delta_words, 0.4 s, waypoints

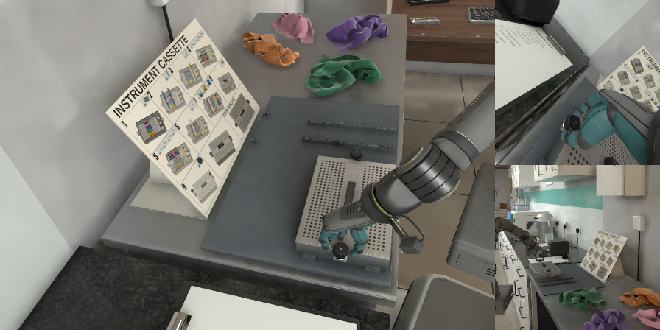R 100 579 406, 0 100 0, -96 0 29, 19, tips 14 17 104, 13 59 106, 5 38 59. Base. Camera 642, -7 67 74, 99 11 0

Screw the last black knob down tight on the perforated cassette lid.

R right 0 close 13t485510499i514491499m500500499 B500500500
